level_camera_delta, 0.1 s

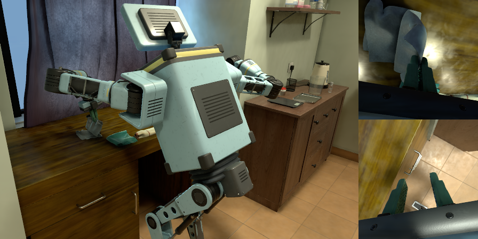R 341 467 1763, 1 97 26, 100 0 -5, 40. L -436 554 1416, 14 98 15, 67 -21 71, 3. Base. Camera 1399, 1 36 93, 100 -4 0

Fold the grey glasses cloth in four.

R500500500 L504489504499500502501
